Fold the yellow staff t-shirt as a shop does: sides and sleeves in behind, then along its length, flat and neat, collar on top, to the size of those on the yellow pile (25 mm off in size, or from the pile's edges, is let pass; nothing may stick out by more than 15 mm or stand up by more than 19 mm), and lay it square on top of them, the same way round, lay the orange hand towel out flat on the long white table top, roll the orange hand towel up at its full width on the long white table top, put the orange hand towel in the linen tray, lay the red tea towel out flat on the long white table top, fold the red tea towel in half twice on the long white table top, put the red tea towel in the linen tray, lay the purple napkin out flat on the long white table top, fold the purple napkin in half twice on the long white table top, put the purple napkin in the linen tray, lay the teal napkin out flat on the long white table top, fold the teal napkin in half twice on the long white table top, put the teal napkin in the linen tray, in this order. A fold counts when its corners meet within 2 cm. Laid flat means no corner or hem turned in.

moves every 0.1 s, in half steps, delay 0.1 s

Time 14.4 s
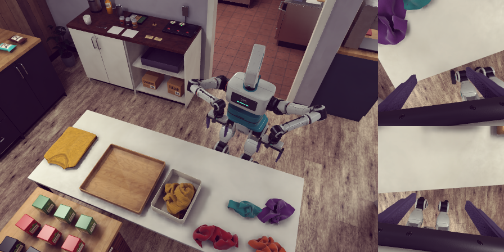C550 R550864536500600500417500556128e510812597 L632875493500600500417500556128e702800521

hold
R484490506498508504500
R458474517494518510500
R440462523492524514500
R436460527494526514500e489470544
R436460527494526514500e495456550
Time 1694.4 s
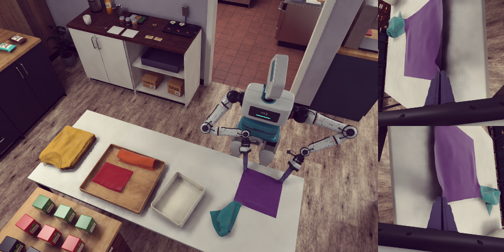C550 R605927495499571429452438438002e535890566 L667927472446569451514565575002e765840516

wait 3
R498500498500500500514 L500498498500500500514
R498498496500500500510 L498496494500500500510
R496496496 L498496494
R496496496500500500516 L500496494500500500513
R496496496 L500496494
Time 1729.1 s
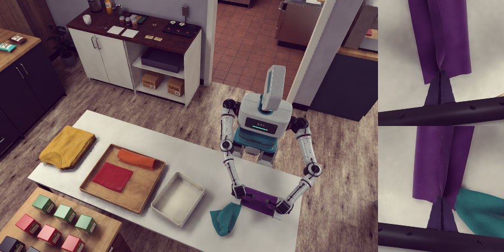C550 R585927443513594531466534412003e563853494 L645927419512594531535466587002e690853449

R500502498 L500504498
R498504498498500500507 L498506498500500500515
R498502494494500502500 L498504496494500502507e510492500
R496500494488500504514 L496500494488500504514
R498498494486500506500 L498496492486500506500
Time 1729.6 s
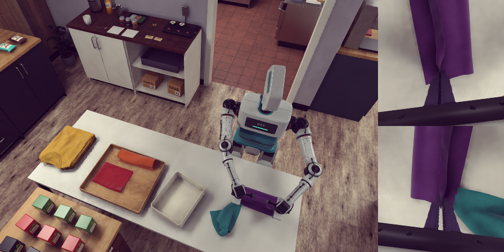C550 R585927441511596527465529411016e559854495 L645927418510596527535471589008e692852449

R496498494486500504508 L498498492486500506516
R498496490486500504500e462498509 L498498490486500504500
R498496492486502504508e466496507 L496498492486500506508
R496498492486500506500 L496498492484500506500
R496500492484500506508 L498498490484500506508
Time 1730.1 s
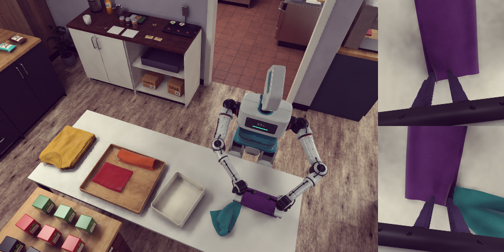C550 R584927439505599513464514408032e549854498 L644927416505599513537486592032e700851450

R498500492484500506500 L496500490484500506500
R496498490484500506508 L496500492484500506508
R496498490482500506500 L498498492484500506500
R498498492484500506500 L496498492484500506500
R498500496490500502500 L496500494490500504500
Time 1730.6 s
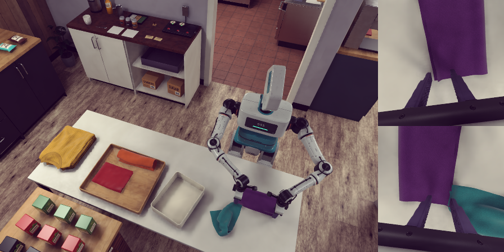C550 R583926437499600497464497407048e542855500 L643927414499600498537502593048e707851452

hold
hold
hold
hold
R496498488 L498498488
R490498474 L494498476
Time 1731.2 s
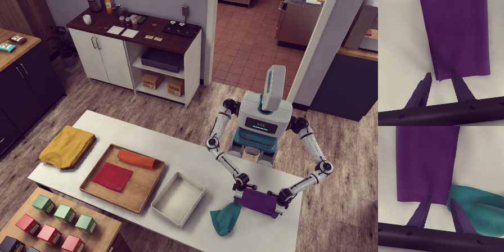C550 R582926436499600496464496407048e542855501 L643927413499600497537504593048e707851452

R485496468 L492498470
R486498472 L492500472
R494506482 L494506484
R498516492 L498514494
R500522498 L500518498
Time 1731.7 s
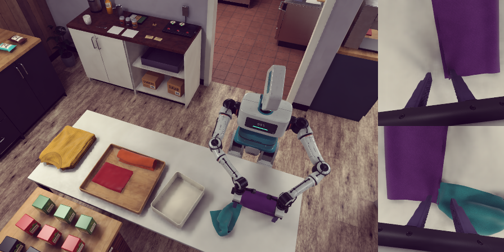C550 R580927430500600496463496407048e546854499 L641927407499600497537503593048e702852451

R498520498 L500516498
R498512498
hold
hold
R500498500 L500500500
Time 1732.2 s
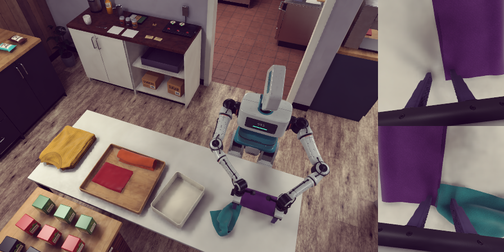C550 R579930430499600496464496407048e547856499 L641930407499600497537503593048e702852451

R500484500 L500486500
R500468500 L500470500e508480498
R500460500e494474496 L500462500
R500462500e496474496 L500466500
R500476500 L500480500
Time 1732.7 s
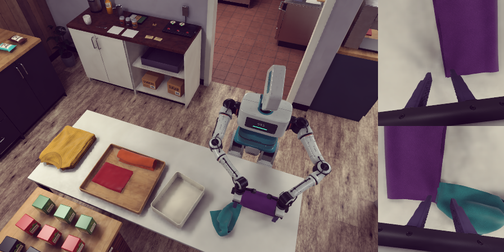C550 R579922429499600496464496407048e545851498 L641923407499600496537504593048e703848451

hold
hold
hold
R480488508498500502503 L502498508500484502500
R458476519494500502496 L504496514502468502500
R448470523494500502500 L506494518502462500500
